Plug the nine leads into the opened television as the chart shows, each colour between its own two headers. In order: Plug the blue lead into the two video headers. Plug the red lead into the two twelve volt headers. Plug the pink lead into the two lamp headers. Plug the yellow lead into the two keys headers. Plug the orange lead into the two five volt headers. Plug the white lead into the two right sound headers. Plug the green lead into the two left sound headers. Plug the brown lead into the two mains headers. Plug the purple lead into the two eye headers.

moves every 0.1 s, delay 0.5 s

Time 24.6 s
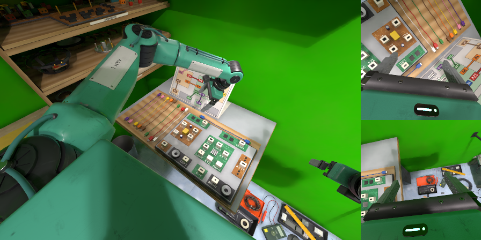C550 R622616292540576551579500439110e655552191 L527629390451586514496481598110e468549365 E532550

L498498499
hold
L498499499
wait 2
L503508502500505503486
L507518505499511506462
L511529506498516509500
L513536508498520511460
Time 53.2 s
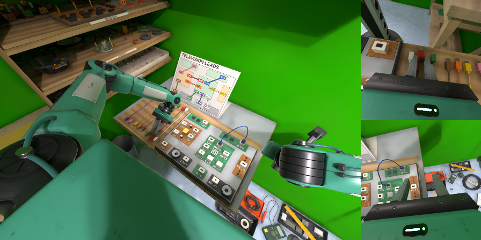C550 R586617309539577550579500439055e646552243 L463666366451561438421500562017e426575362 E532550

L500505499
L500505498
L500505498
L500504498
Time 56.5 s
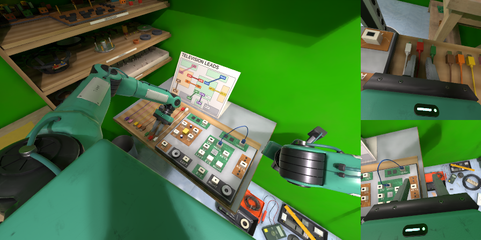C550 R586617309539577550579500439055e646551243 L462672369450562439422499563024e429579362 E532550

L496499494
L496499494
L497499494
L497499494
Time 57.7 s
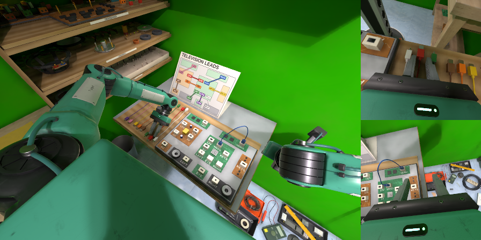C550 R586617309539577550579500439055e646551243 L460671364454561435418500557024e424578361 E532550

L497499494
L497499495
hold
L500501498
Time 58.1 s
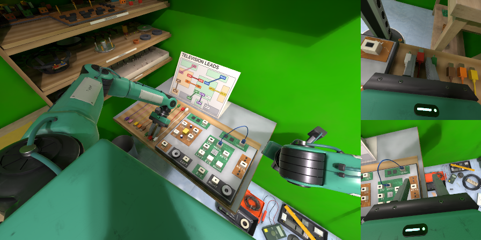C550 R586617309539577550579500439055e646552243 L459671362454561435418500557024e422578360 E532550

L500503499
L500503499
hold
L500499499
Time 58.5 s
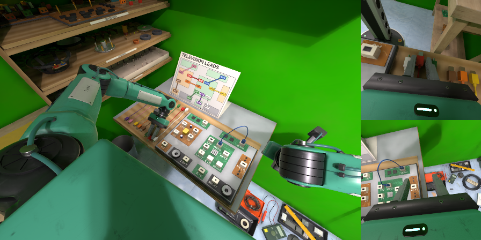C550 R586617309539577550579500439055e646552243 L457671360454561435418500557024e420578360 E532550

hold
L500499499
hold
hold
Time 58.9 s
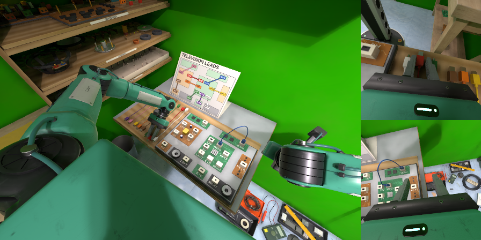C550 R586617309539577550579500439055e646552244 L457672360454561435418500557024e420579360 E532550

hold
L500499499501500500476
hold
hold
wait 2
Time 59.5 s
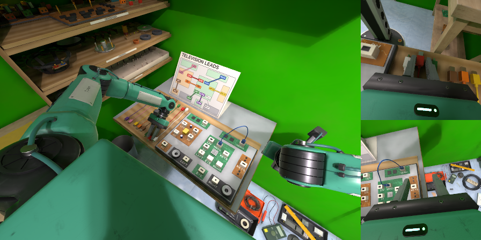C550 R586617309539577550579500439055e646552244 L457672360454561435418500557024e420579360 E532550

hold
L500493498
L501486498500500499500
L501479499502500498500
L501474500504500497500
L506468506508500494500
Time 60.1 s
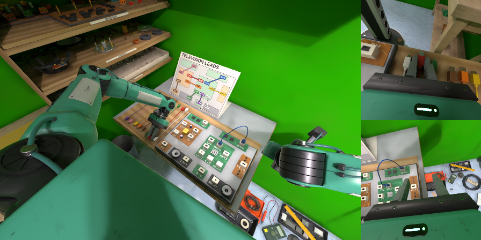C550 R586617309539577550579500439055e646552243 L457672360454561435418500557017e420578360 E532550

L511464514513501491500
L520461524517501487500e483473496
L528461532520501485500
L533463537520501485500
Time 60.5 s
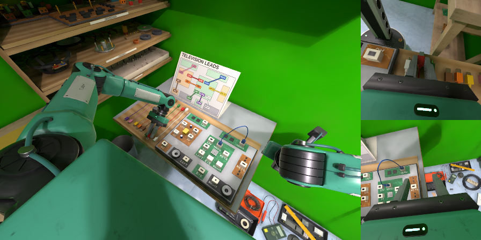C550 R586617309539577550579500439055e646551243 L457666360456564437418500557017e417576359 E532550

L534467538518501486500
L536470540516501488500
L536472540515501489500e513489507
L538473542516501489500e515490507
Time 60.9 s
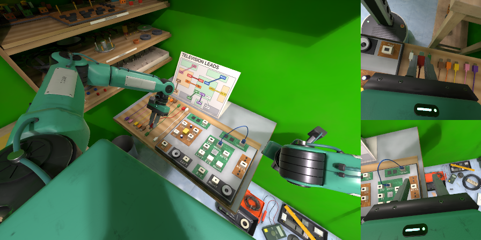C550 R586617309539577550579500439055e646551244 L464651369467582453419501558017e408565357 E532550

L537473541515501489500e517491507
L530474533512501491500e515492506
L522474523509501493500
L514473513506500496500
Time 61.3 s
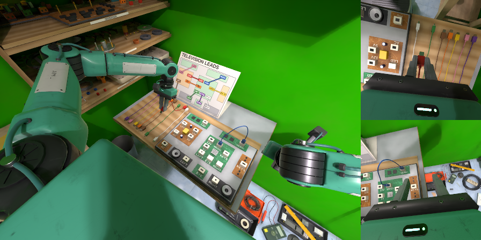C550 R586617309539577550579500439055e646551244 L479637386484596476420501560017e407559357 E532550

L508472506503500498500
L504471502
L502469499
L502466494
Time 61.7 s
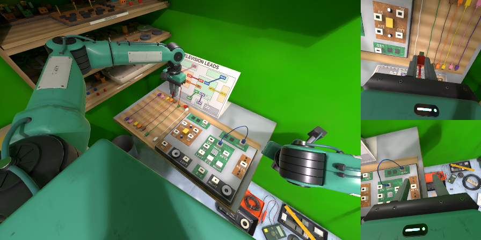C550 R586617309539577550579500439055e646552243 L493626402497600495421501561017e413555359 E532550

R499499499 L504461489e502483499
R493500503 L507453483
R485501508 L511445479
R474502516 L514441475500500500500
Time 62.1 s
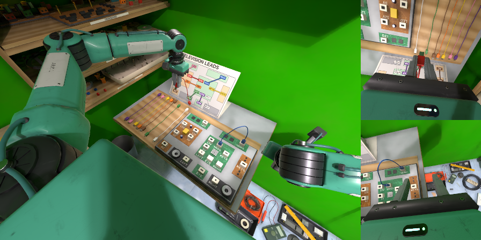C550 R586617309539577550579500439055e646552243 L496614405500600499421501561017e414552360 E532550

R465502522 L516439471e513475500
R458501526 L519443466e515474500
R455501528 L522450461e517476500
R454501529 L525462455e519481501
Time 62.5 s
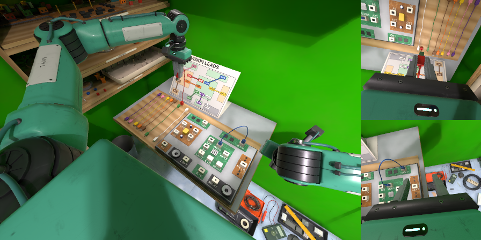C550 R584617310539577550579500439055e645552245 L498596401501600500421501561017e414545359 E532550

R455501529501500500500 L527474451e521483501
R454502529 L528487448
R454502529 L528497448
R459501525 L527500454
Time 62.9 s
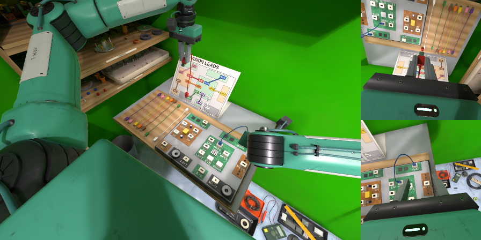C550 R569619320539577550579500438055e635554262 L506571388501600500421501561017e418535358 E532550

R466499520 L525499459
R477498513 L522499463e522491501
R486498507 L519499466e520491500
R493498503 L515498472e517494500
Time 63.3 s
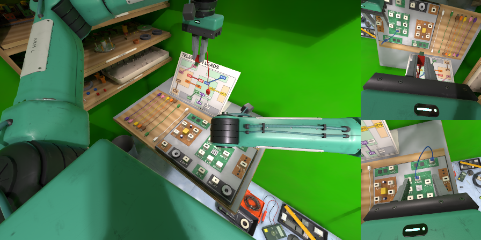C550 R549620334540577550579500438055e616557280 L517562367500600500421500561017e426527359 E532550

R496499502 L512499477e514496500
L509499483
L506499489
L503499493
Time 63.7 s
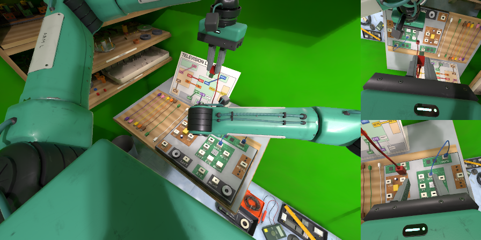C550 R536620342540577550579500438055e602559289 L527562350500600500421500561017e436524359 E532550

R500499498
hold
hold
hold
